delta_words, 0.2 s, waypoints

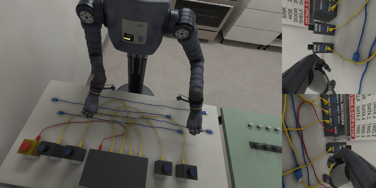R -260 755 283, -62 77 -17, 27 0 -96, 14, tips 16 27 124, 15 67 126, 6 44 74, -10 41 66, -22 39 59. L 367 752 191, 54 77 -36, 55 0 84, 14, tips 15 -26 124, 15 -68 126, 7 -43 74, -10 -40 66, -21 -39 59. Base. Camera 850, 6 87 49, 100 -7 0

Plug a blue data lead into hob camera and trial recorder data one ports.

R right 3 down 12 away 13 cw 9 close 1t500500500i500500500m500499500r500500500l500500500 L right 48 down 13 away 8 ccw 10 close 1t500500500i500501500m500500500r500500500l499500500 B500500500
